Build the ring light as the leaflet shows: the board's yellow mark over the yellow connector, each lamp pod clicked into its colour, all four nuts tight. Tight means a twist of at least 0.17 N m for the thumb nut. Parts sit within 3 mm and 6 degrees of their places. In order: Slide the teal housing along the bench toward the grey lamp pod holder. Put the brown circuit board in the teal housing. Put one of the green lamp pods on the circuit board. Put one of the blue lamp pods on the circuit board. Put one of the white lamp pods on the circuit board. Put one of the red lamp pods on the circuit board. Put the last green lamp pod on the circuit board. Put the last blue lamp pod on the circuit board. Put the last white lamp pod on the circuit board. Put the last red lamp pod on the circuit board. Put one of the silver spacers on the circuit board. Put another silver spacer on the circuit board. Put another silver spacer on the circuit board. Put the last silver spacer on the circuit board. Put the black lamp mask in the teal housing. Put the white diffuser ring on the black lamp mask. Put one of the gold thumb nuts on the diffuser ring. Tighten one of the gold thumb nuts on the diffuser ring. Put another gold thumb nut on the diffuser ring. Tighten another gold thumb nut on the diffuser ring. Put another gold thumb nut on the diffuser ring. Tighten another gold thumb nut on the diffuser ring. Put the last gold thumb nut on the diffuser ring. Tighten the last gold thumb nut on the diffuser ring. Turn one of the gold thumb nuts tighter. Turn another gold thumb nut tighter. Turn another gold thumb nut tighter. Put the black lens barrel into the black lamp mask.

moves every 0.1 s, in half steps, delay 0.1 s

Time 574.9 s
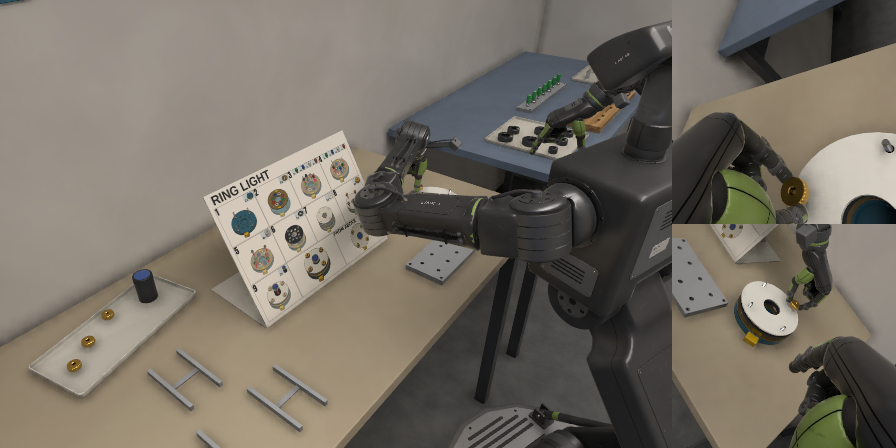C534 R637644541499600499402499522072t515488623i515605624m507544575r490540567l479539559e735616530 L556677562502600502484502401010t516471624i515437626m507456568r490459560l479460555e521638468

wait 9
Lt500495499i500503499
Lt500499500i500501500
Lt500502500i500498500
Lt500504500i500496500
Lt500505500i500495500
Lt500503500i500495500
Lt500501500m500500502r500500502l500500502
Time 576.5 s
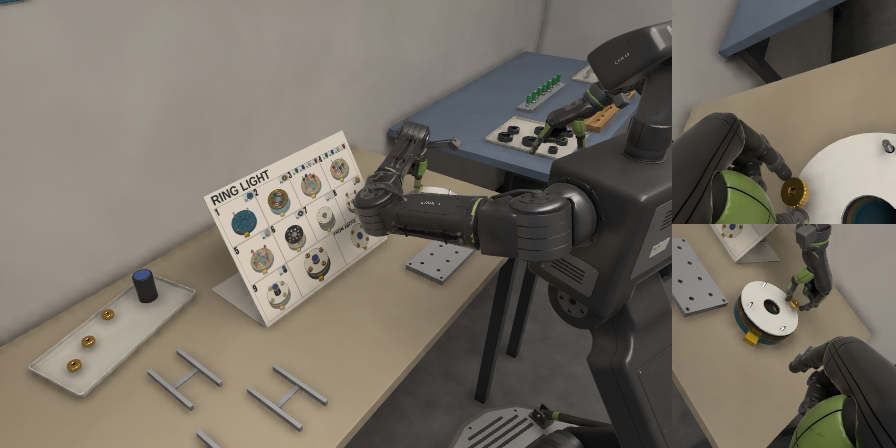C534 R637644541499600499402499522072t515488623i515605624m507544575r490540567l479539559e735616530 L556677562502600502484502401017t515476625i515432626m507456568r490459560l479460555e521638467

Li500499500r500501504l500501502
L501498498m500499503r500501505l500501503
L502498497m500500502r500501503
L505496496499500502500m499500502r500500502l500500502
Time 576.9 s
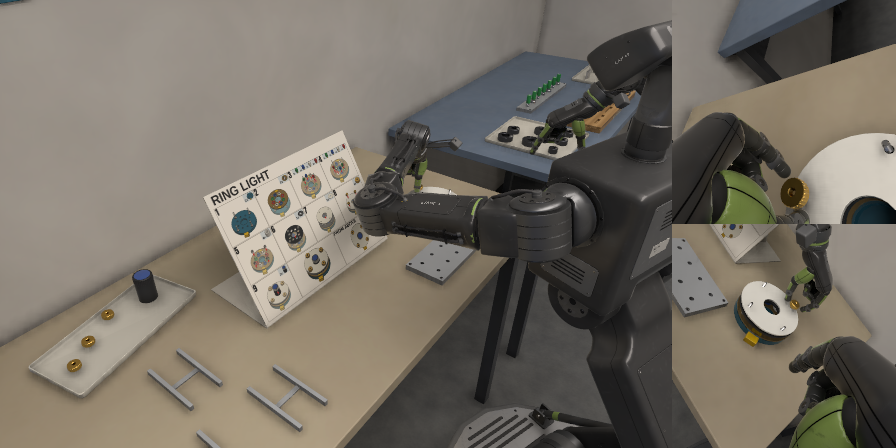C534 R637644541499600499402499522072t515488623i515605624m507544575r490540567l479539559e735616530 L556677562502600502484502401019t515476625i515430626m507455570r490460564l479461557e521638468

Lm499500502
L505496496499500502500m500500502l500500501
Ll500500501
Lm500500501
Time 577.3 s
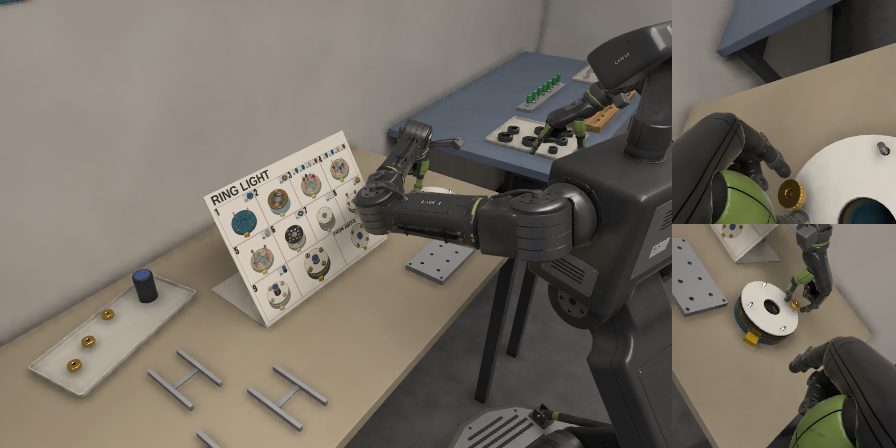C534 R637644541499600499402499522072t515488623i515605624m507544575r490540567l479539559e735616530 L557677562501600501484501401019t515476625i516430626m506456573r490460566l479461559e522637468

Lm500501501
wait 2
Lm500500501
hold
L498500496
hold
L499498497
hold
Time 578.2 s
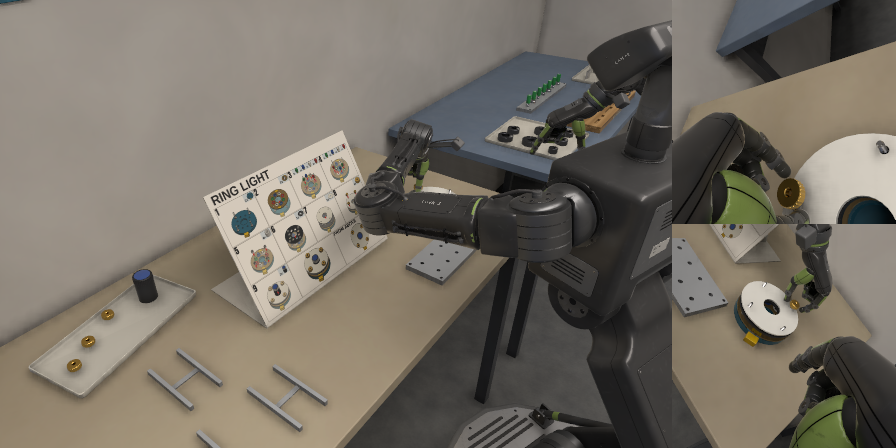C534 R637644541499600499402499522072t515488623i515605624m507544575r490540567l479539559e735616530 L557677562501600501484501401018t515476625i516430626m506457574r490460566l479461559e522638468

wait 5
Lt500495500i500506500
Lt500494500
Li500507500
Lt499495500i500507500
Lt500497499i500505499m500500499
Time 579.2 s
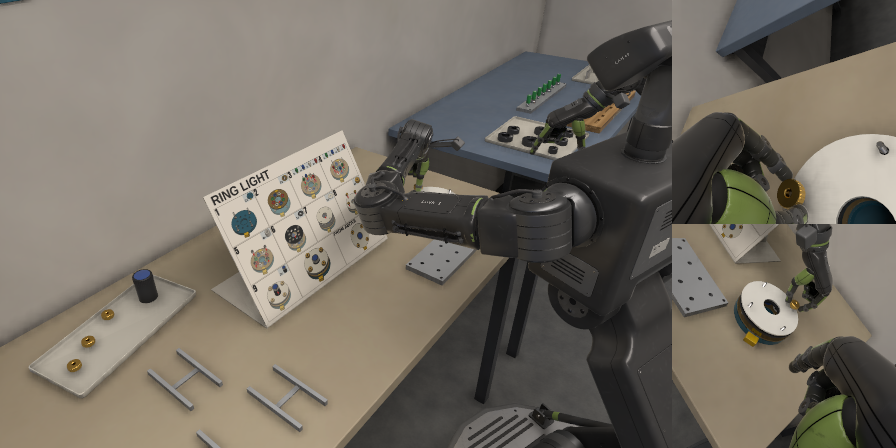C534 R637644541499600499402499522072t515488623i515605624m507544575r490540567l479539559e735616530 L557677562501600501484501401012t515472625i515435626m506457574r490460566l479461559e522637468

Lt500494498i501508497m500500497r500500498l500500498
Lr500500497l501500497
Lt500490498i501510498m500500497
Lm500500497r500500497l501500497
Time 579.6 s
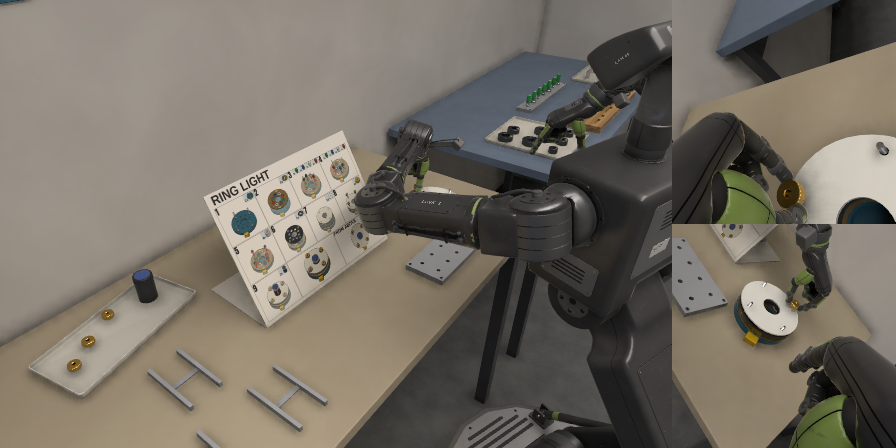C534 R637644541499600499402499522072t515488623i515605624m507544575r490540567l479539559e735616530 L557677562501600501484501401010t515472624i515437626m506456572r490460563l479461557e522638468

Li501510498m500500497r500500497
Lm500500497l500500498
Lt501491498m500500497r499499497l500499498
Li502511497m500500497
hold
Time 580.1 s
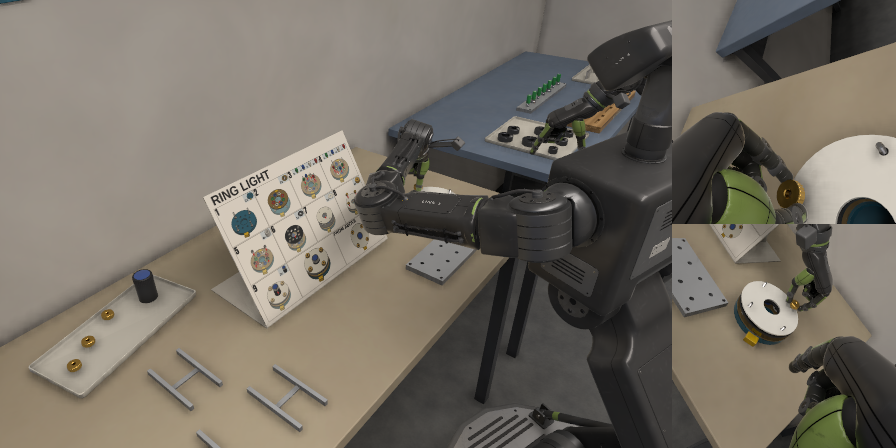C534 R637644541499600499402499522072t515488623i515605624m507544575r490540567l479539559e735616530 L557677562501600501484501401010t515471625i515437626m507456568r490459560l479461554e522638468

Lm500499498r500499499l500499499
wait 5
Lt500496499i500504499m500500501r500500501l500500501
Lt500504500i500496500m500500502r500500502l500500502
Lt500505500i500495500m500500503r500501503
Lm500500503l501501502
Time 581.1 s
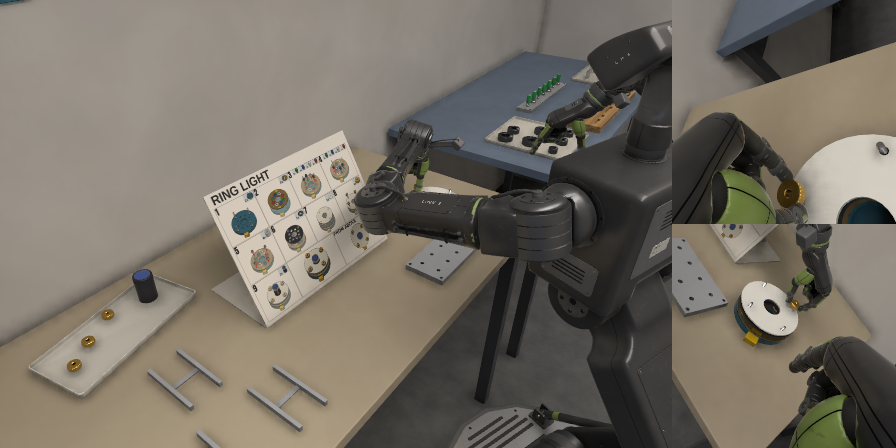C534 R637644541499600499402499522072t515488623i515605624m507544575r490540567l479539559e735616530 L557677562501600501484501401012t515472625i515435626m507455566r490458559l478459553e522638468

Lt501502500i499498500r500500502
Lt502500500m500500502r500500502l500500502
Lt502499500i499501500
Lt501496500i500505500m500500502l500500501
Lt500491499i501509499r500500501
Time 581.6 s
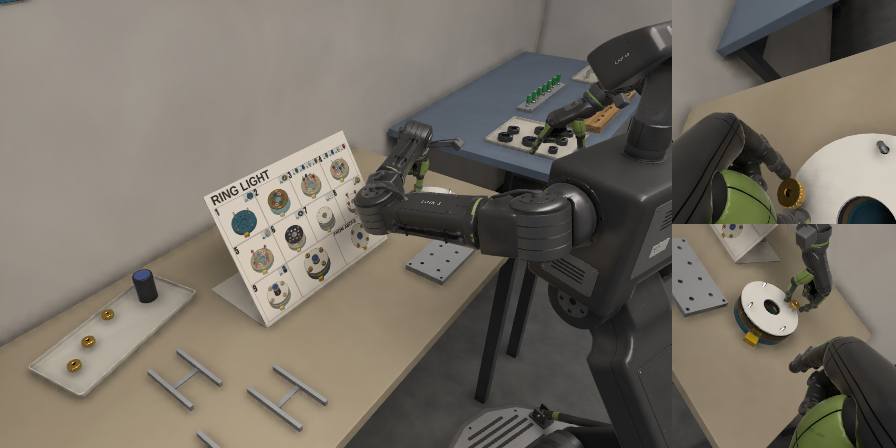C534 R637644541499600499402499522072t515488623i515605624m507544575r490540567l479539559e735616530 L557677562501600501484501401017t517475625i515432626m507455569r490459563l479460556e522638468

Lt500488498i502512498l501500501
Lt498491498i502511498r500500501
Lt497492498m500500501
Lt496491498i503510497
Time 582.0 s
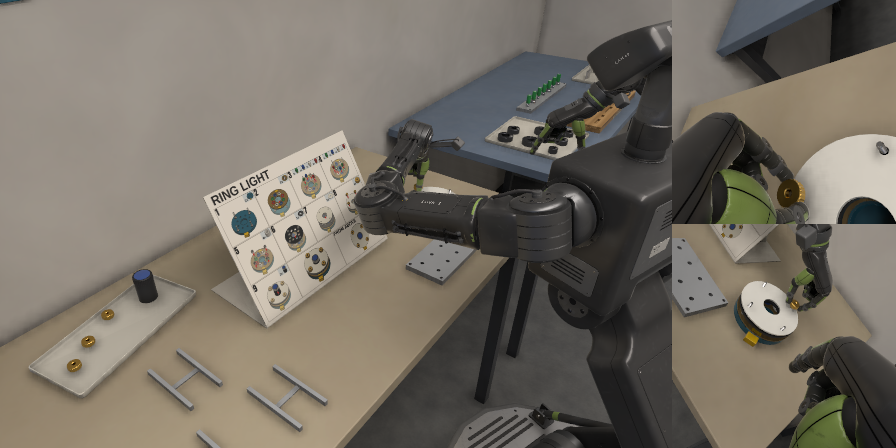C534 R637644541499600499402499522072t515488623i515605624m507544575r490540567l479539559e735616530 L557677562501600501484501401010t517471625i516436627m507455571r490459564l479460557e522638468

Lt495491498i504510497
Lt495490498i505510497
Lt495488498i505511497
Lt496487499i504511498r500500501
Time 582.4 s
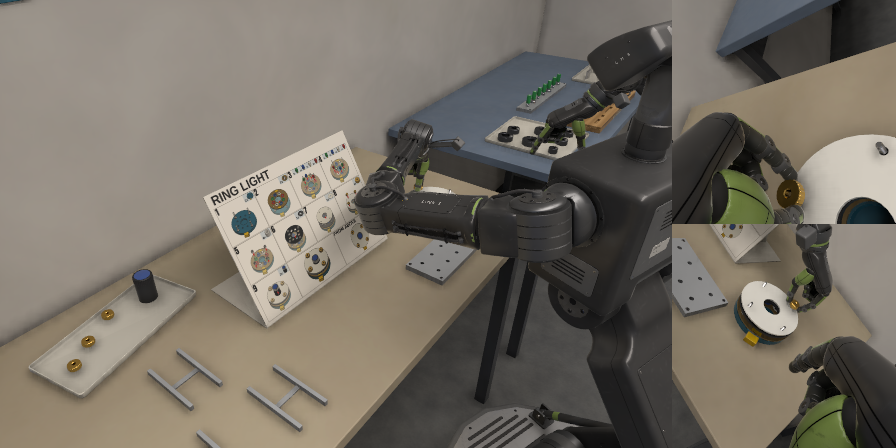C534 R637644541499600499402499522072t515488623i515605624m507544575r490540567l479539559e735616530 L557677562501600501484501401009t511470625i521438626m507455572r490459564l479460558e522638468

Lt497487499i502512498
Lt499487499
Lt496497499i502502499
Lt495500499i504499499
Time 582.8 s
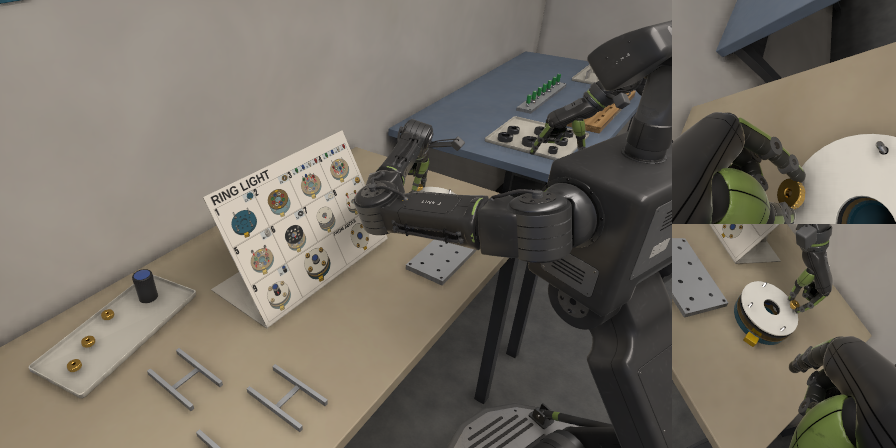C534 R637644541499600499402499522072t515488623i515605624m507544575r490540567l479539559e735616530 L557677562501600501484501401003t503467625i527442627m507455572r490459565l479460558e522637468

Lt496501500i505498500
Lt500504500i500495500
Lt508507500i493493500
Lt514508500i486492500
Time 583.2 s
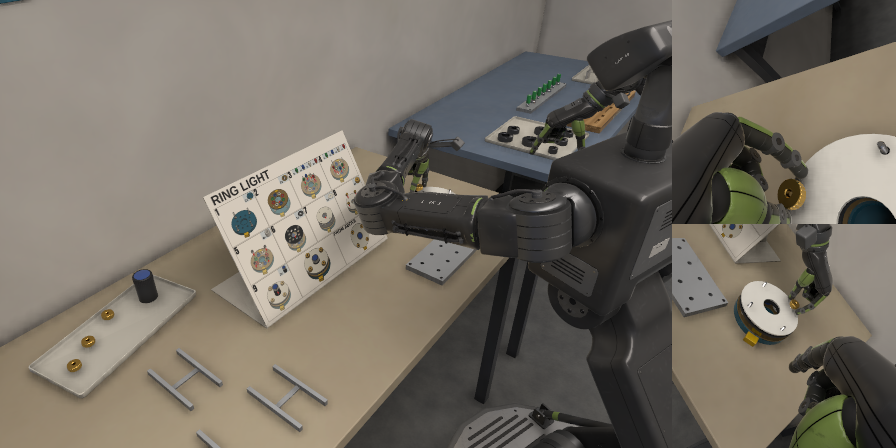C534 R637644541499600499402499522072t515488623i515605624m507544575r490540567l479539559e735616530 L557677562501600501484501401007t500469625i530438626m507455572r490459565l479460558e522637468

Lt515506499i486495500
Lt510501499i491500500
Lt504494499i497507499
Lt501489499i501511499
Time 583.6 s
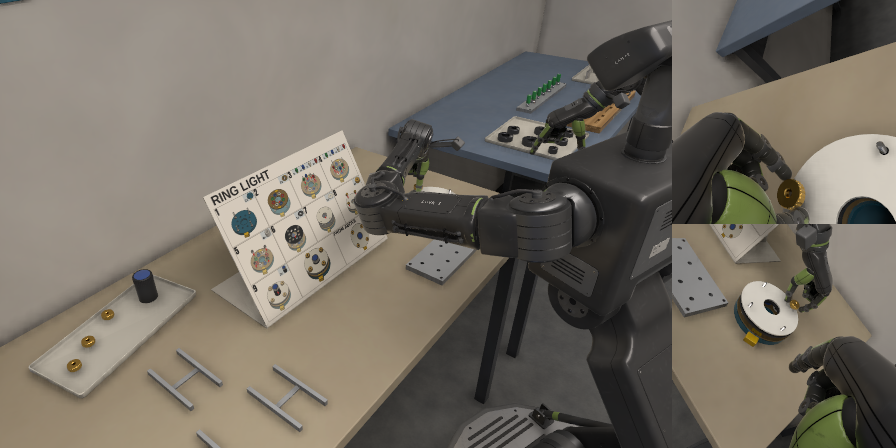C534 R637644541499600499402499522072t515488623i515605624m507544575r490540567l479539559e735616530 L557677562501600501484501401015t516474624i515433626m507455572r490459565l479460558e522638468

Lt499490498i502511498l500500501
Lt498491498
Lt497491498i502510497
Lt496491498i503510497
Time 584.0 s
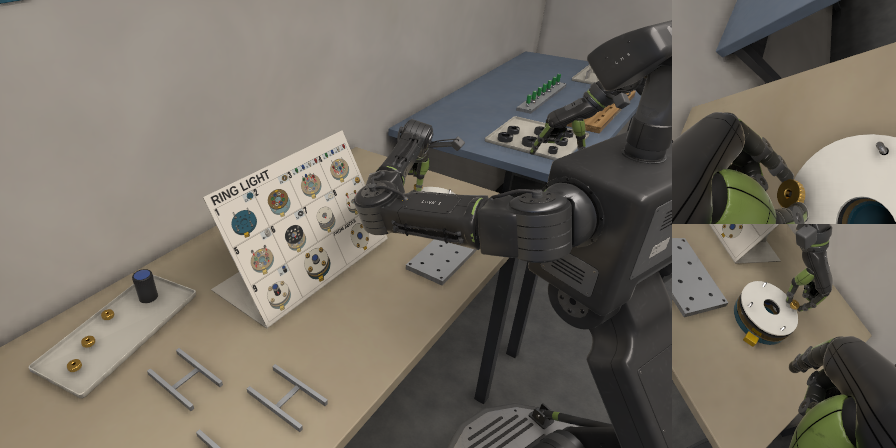C534 R637644541499600499402499522072t515488623i515605624m507544575r490540567l479539559e735616530 L557677562501600501484501401010t516471625i516436627m507455572r490459565l479460558e522637468

Lt495490498i505510497
Lt494489498i505511497
Lt495488499i504511498
Lt497487499i503512498
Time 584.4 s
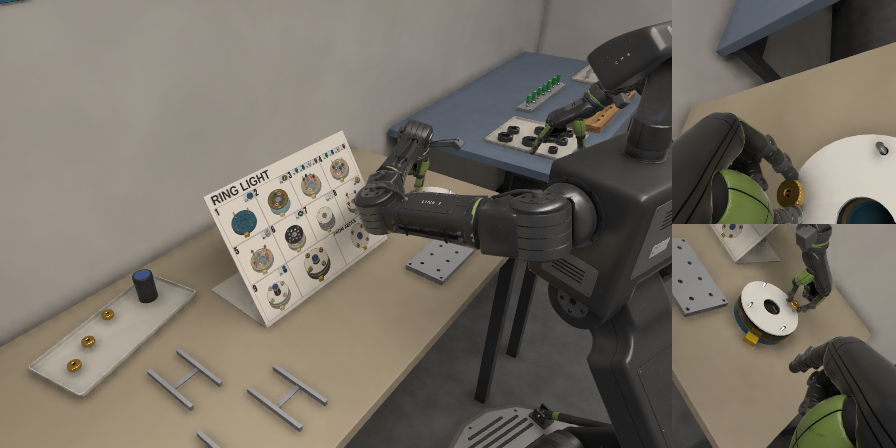C534 R637644541499600499402499522072t515488623i515605624m507544575r490540567l479539559e735616530 L557677562501600501484501401008t509470625i522438626m507455572r490459565l479460558e522638468

Lt499487499
Lt496496499i504503499
Lt496499499i504500499
Lt495501500i505498500
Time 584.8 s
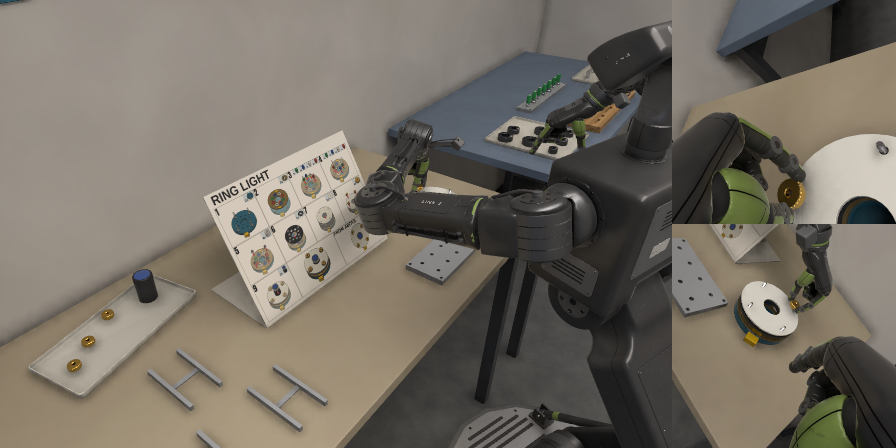C534 R637644541499600499402499522072t515488623i515605624m507544575r490540567l479539559e735616530 L557677562501600501484501401004t503467625i528442626m507455572r490459565l479460558e522637468

Lt498503500i502497500
Lt504506500i495494500
Lt512507500i488492500
Lt515507499i485494500
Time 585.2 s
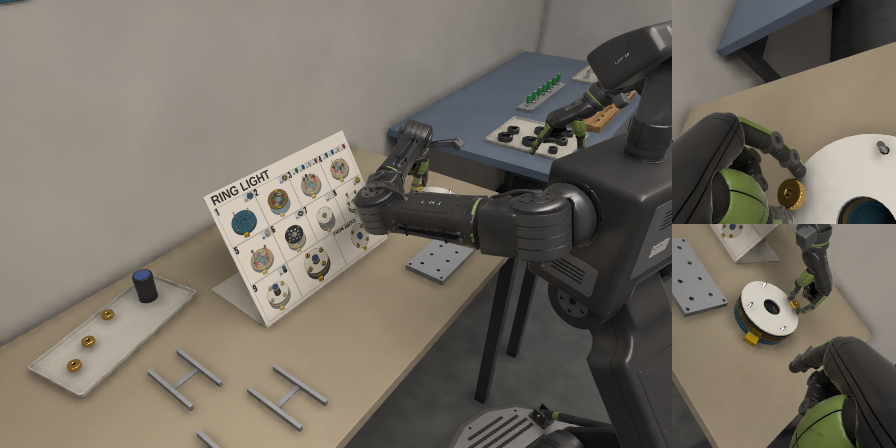C534 R637644541499600499402499522072t515488623i515605624m507544575r490540567l479539559e735616530 L557677562501600501484501401010t503470625i528437626m507455572r490459565l479460558e522638468

Lt512502499i489498500
Lt507497499i495504499
Lt503491499i500510499
Lt501489498i502512498
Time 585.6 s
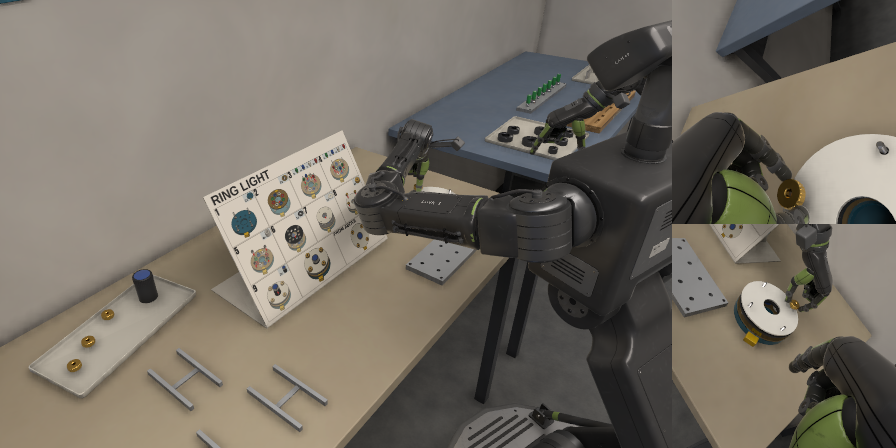C534 R637644541499600499402499522072t515488623i515605624m507544575r490540567l479539559e735616530 L557677562501600501484501401013t517473624i515435626m507455572r490459565l479460558e522638468

Lt498491498
Lt497491499
Lt496491499i503510498
Lt495490498i504510497
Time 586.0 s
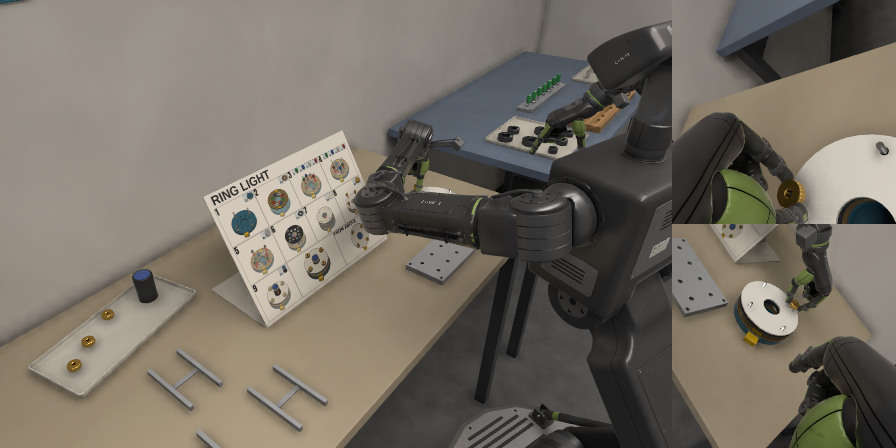C534 R637644541499600499402499522072t515488623i515605624m507544575r490540567l479539559e735616530 L557677562501600501484501401010t516471625i516437626m507455572r490459565l479460558e522637468

Lt495489498i505511498
Lt495488498i504511497
Lt496487498i504512497
hold
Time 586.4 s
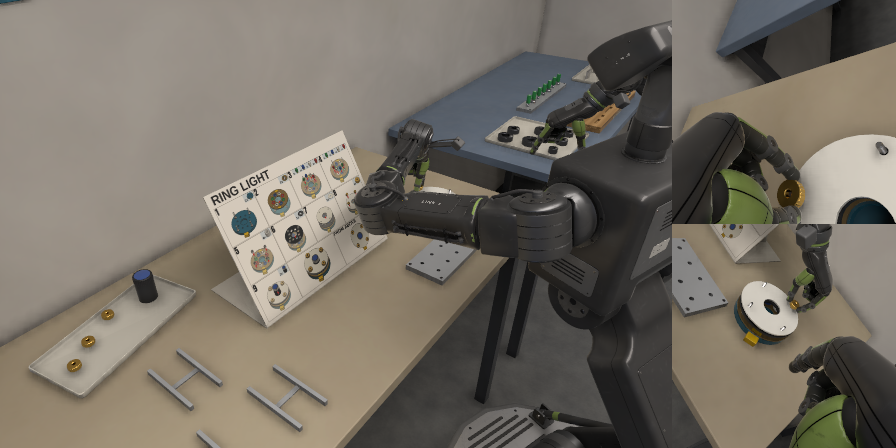C534 R637644541499600499402499522072t515488623i515605624m507544575r490540567l479539559e735616530 L557677562501600501484501401008t508470625i523439627m507455572r490459565l479460558e522637468

Lt499487498i500511497
Lt496497500i503501500
Lt494500500i504498500
Lt496501499i504497500
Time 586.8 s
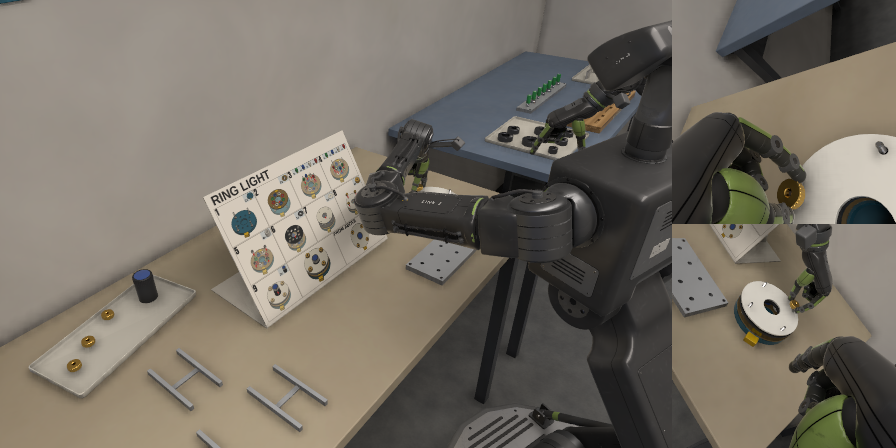C534 R637644541499600499402499522072t515488623i515605624m507544575r490540567l479539559e735616530 L557677562501600501484501401003t502467625i529442626m507455572r490459565l479460558e522637468

Lt501505499i499495500
Lt509508500i492493500
Lt515508500i486493500
Lt515505500i487495500
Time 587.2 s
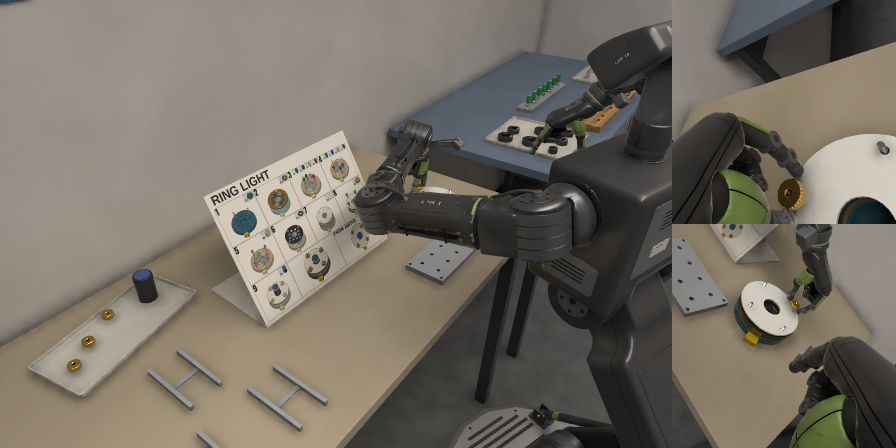C534 R637644541499600499402499522072t515488623i515605624m507544575r490540567l479539559e735616530 L557677562501600501484501401012t505472625i525435626m507455572r490459565l479460558e522638468

Lt509499500i492501500
Lt504493499i498508499
Lt501489498i501512498
Lt498490498i501511498
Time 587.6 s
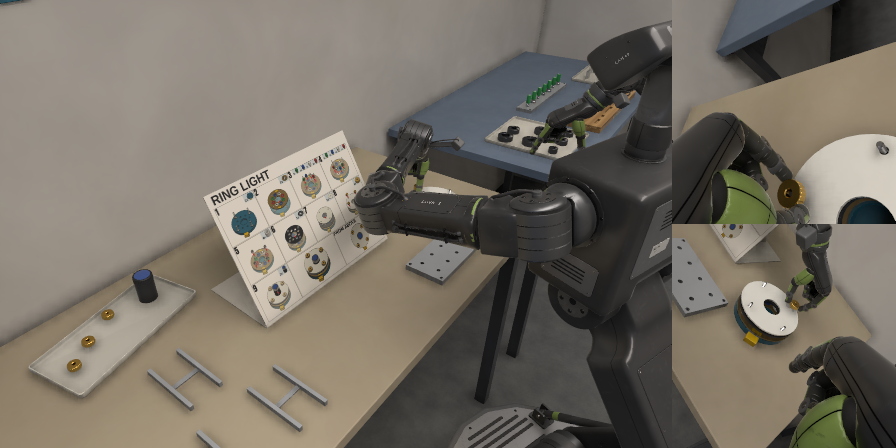C534 R637644541499600499402499522072t515488623i515605624m507544575r490540567l479539559e735616530 L557677562501600501484501401011t517472625i515436626m507455572r490459565l479460558e522638468

hold
Lt496491498i502509498
Lt496490498i504510497
Lt495490498i506510497
Lt495488498i506511497
Lt495487499i504511498
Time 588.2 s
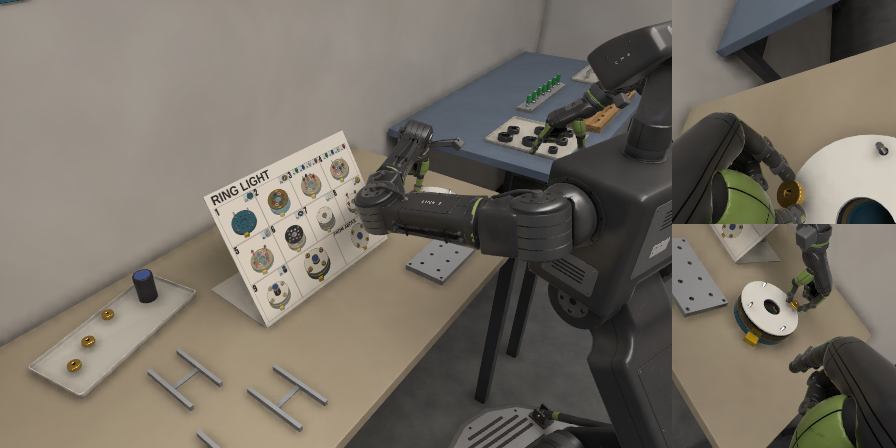C534 R637644541499600499402499522072t515488623i515605624m507544575r490540567l479539559e735616530 L557677562501600501484501401010t513471625i519437626m507455572r490459565l479460558e522638468

Lt497487499i503511498
Lt499487499i501511498
Lt496496499i503502500
Lt495499499i503499500
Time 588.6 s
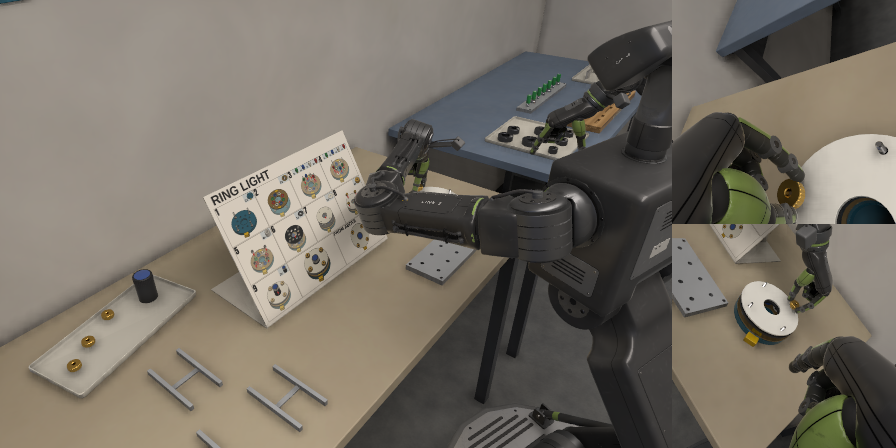C534 R637644541499600499402499522072t515488623i515605624m507544575r490540567l479539559e735616530 L557677562501600501484501401004t505467626i527442627m507455572r490459565l479460558e522637468

Lt495501499i504497500
Lt499503500i501496500
Lt506507500i495493500
Lt513508500i488493500
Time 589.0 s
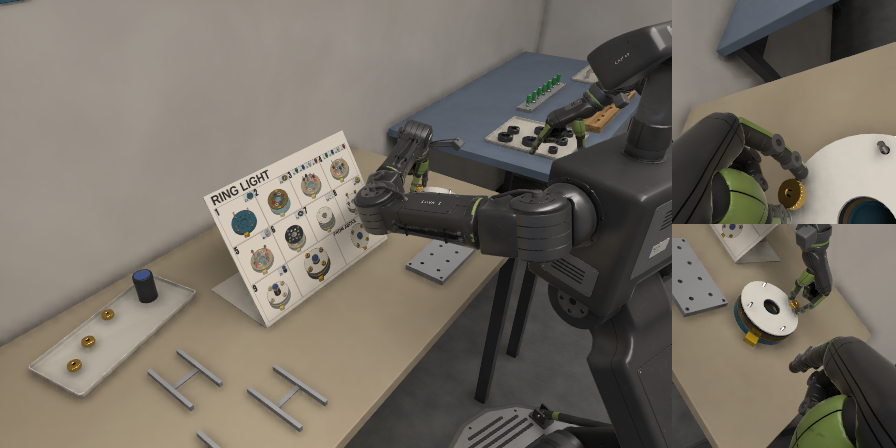C534 R637644541499600499402499522072t515488623i515605624m507544575r490540567l479539559e735616530 L557677562501600501484501401005t500468625i531440627m507455572r490459565l479460558e522637468

Lt515506500i485494500
Lt511501499i490499499
Lt505495499i496505499
Lt501490498i500511498
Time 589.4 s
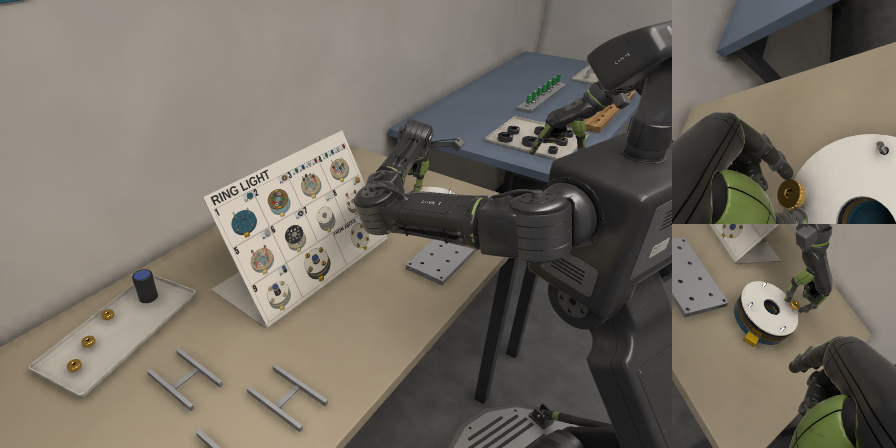C534 R637644541499600499402499522072t515488623i515605624m507544575r490540567l479539559e735616530 L557677562501600501484501401016t515475625i516432626m507455572r490459565l479460558e522638468

Lt500489498i501511498
Lt498491498i501510498
Lt497491498i502509498
Lt496491498i503510498
Lt496490499i505510498
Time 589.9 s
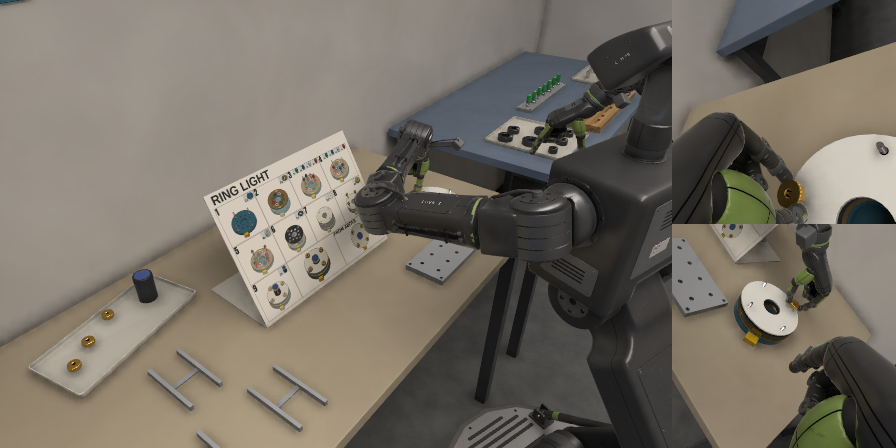C534 R637644541499600499402499522072t515488623i515605624m507544575r490540567l479539559e735616530 L557677562501600501484501401010t515471624i515437626m507455572r490459565l479460558e522638468

Lt495489499i505511498
Lt495488498i505511497
L499500497t496487498i504512497
Lt498487498
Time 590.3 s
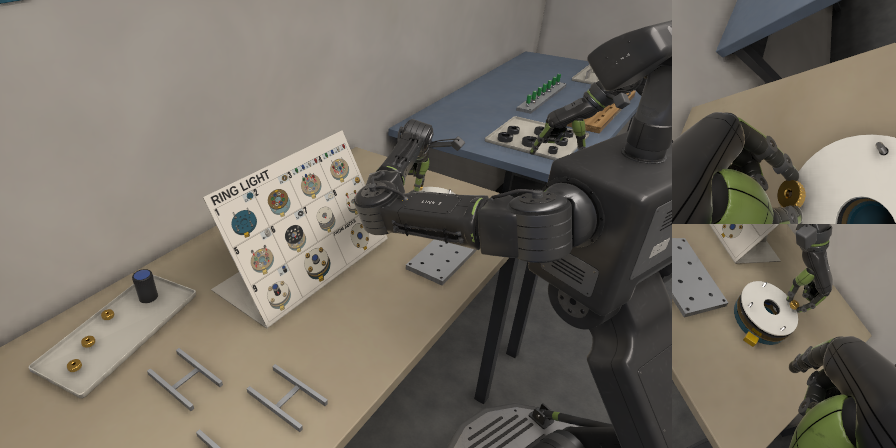C534 R637644541499600499402499522072t515488623i515605624m507544575r490540567l479539559e735616530 L557677562501600501484501401008t509470625i522439627m507455572r490459565l479460558e522637468

Li500511498
Lt496498500i503500500
Lt495501500i505497500
Lt496502500i503496500
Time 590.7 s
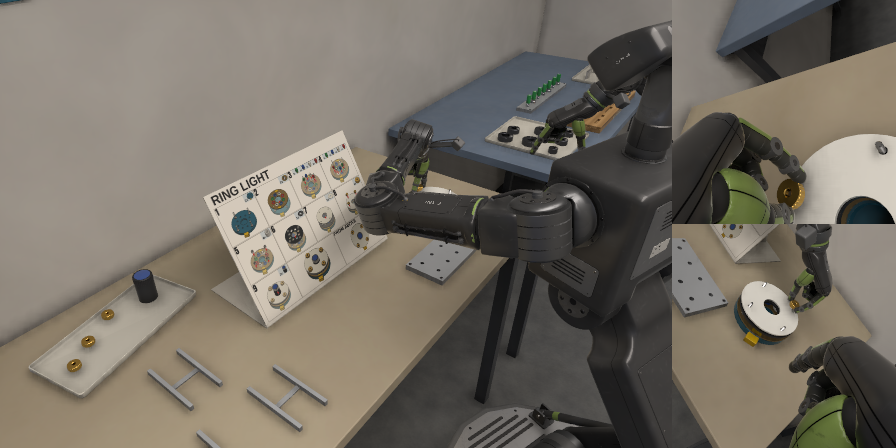C534 R637644541499600499402499522072t515488623i515605624m507544575r490540567l479539559e735616530 L557677562501600501484501401003t503467625i528443627m507455572r490459565l479460558e522638468

Lt503505500i498493500
Lt510507500i490492500
Lt515507500i485493500
Lt513504499i488498500
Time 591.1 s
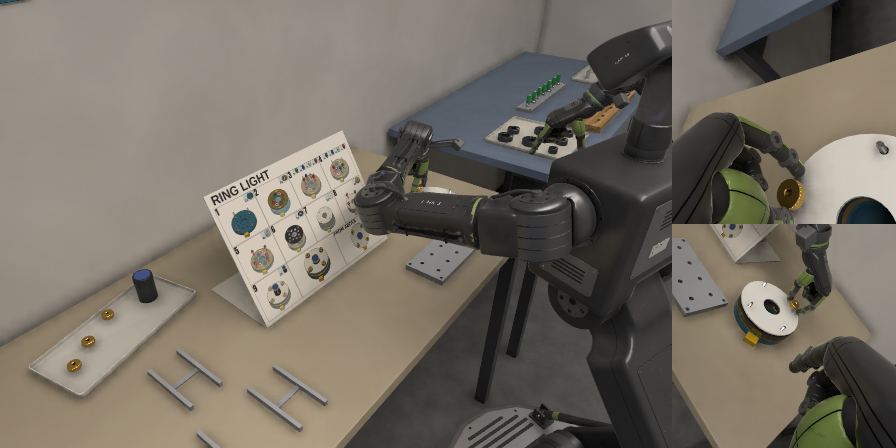C534 R637644541499600499402499522072t515488623i515605624m507544575r490540567l479539559e735616530 L557678562501600501484501401011t504471625i527435626m507455572r490459565l479460558e522638468

Lt508498499i494503500
Lt503492499i499509499
Lt501489498i501512498
Lt498491498
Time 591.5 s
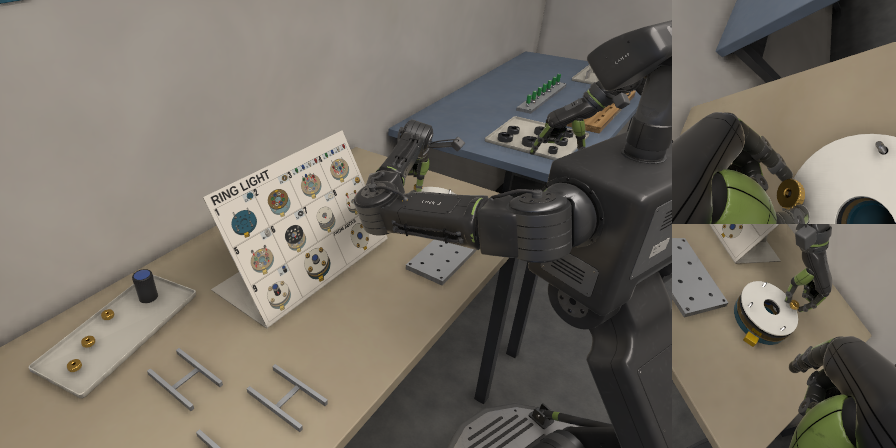C534 R637644541499600499402499522072t515488623i515605624m507544575r490540567l479539559e735616530 L557677562501600501484501401012t517472624i515435626m507455572r490459565l479460558e522638468

hold
Lt497491498i503510497
Lt496491498i504510497
Lt495490498i505511497
Lt495488498i505511497
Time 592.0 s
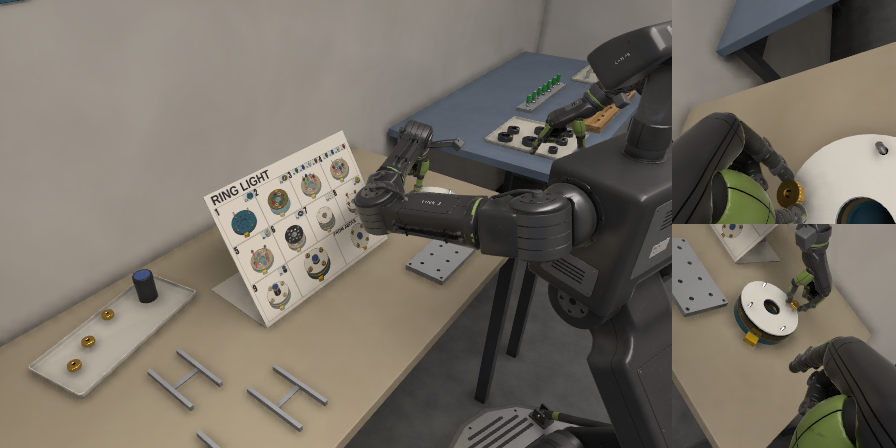C534 R637644541499600499402499522072t515488623i515605624m507544575r490540567l479539559e735616530 L557677562501600501484501401010t514471625i517437626m507455572r490459565l479460558e522638468

Lt496487499i505511498
Lt497487499i503512498
Lt499487499
Lt496497500i503501500
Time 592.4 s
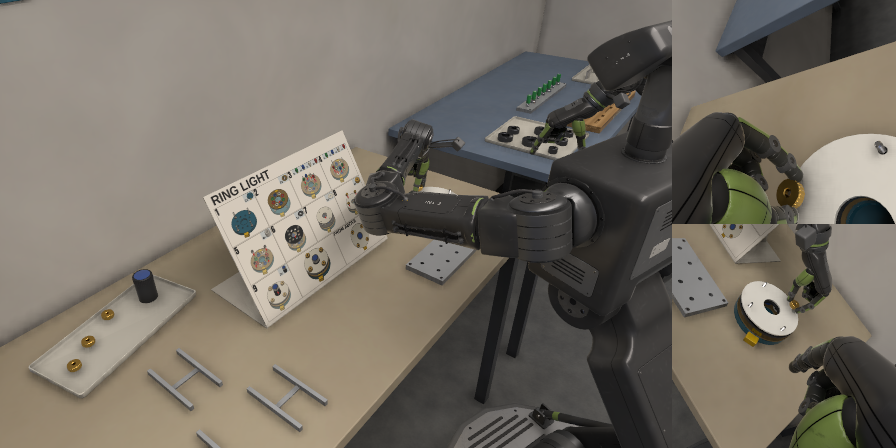C534 R637644541499600499402499522072t515488623i515605624m507544575r490540567l479539559e735616530 L557677562501600501484501401005t506468625i526441627m507455572r490459565l479460558e522638468

Lt495500499i504498499
Lt495501499i504497500
Lt500504499i500495500
Lt507507500i493493500
